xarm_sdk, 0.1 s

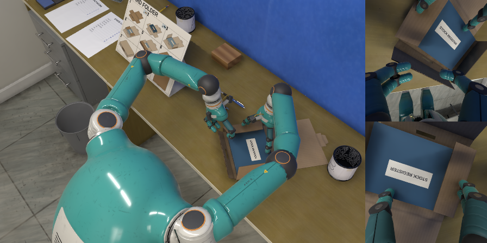R 577 -21 43, -29 10 -95, 19 98 5, 126, tips 0 -75 146, 12 73 147, -12 73 147. L 459 46 102, 5 -28 -96, 4 -96 28, 51, tips 0 34 132, 12 -36 134, -12 -33 134. Base. Camera -125 -554 1302, 34 50 -80, 77 -63 -7
right.set_servo_cartesian([576.9, -20.8, 43.1, 177.1, -17.6, 170.0])
right.set_gripper_position(850)
right.move_thumb(0.0, -75.2, 145.8)
right.move_index(11.5, 73.5, 147.1)
right.move_middle(-11.5, 73.3, 146.9)
left.set_servo_cartesian([459.1, 45.9, 102.3, 163.6, -1.9, 2.7])
left.set_gripper_position(345)
left.move_thumb(0.0, 33.8, 131.9)
left.move_index(11.5, -35.7, 134.0)
left.move_middle(-11.5, -33.3, 133.6)
base.move(0.0, 0.0, 0.0)

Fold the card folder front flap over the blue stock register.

right.set_servo_cartesian([576.5, -21.1, 41.7, 177.6, -17.7, 169.8])
right.move_thumb(0.0, -75.3, 145.7)
right.move_index(11.5, 74.0, 146.3)
right.move_middle(-11.5, 70.8, 148.0)
left.set_servo_cartesian([459.1, 47.6, 110.6, 163.6, -1.9, -0.5])
left.set_gripper_position(406)
left.move_thumb(0.0, 39.1, 138.8)
left.move_index(11.5, -40.6, 141.5)
left.move_middle(-11.5, -39.9, 141.6)
base.move(0.0, -0.1, 0.0)
